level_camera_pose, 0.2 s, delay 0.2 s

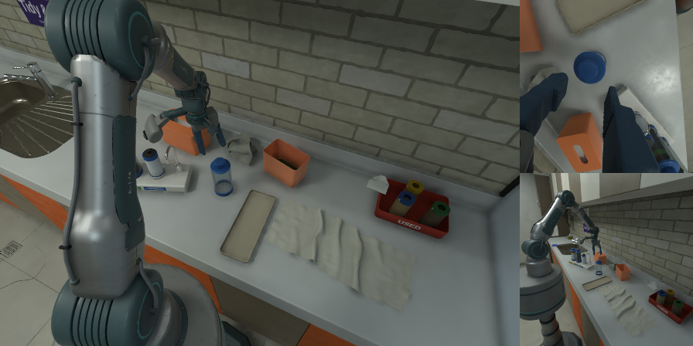R -185 666 672, 0 100 0, -88 0 -48, 58. Base. Camera 901, 1 76 65, 100 -1 0
R454666418500600500412500452058 B500500500

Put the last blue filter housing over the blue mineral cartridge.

R460676416500600500420500440058
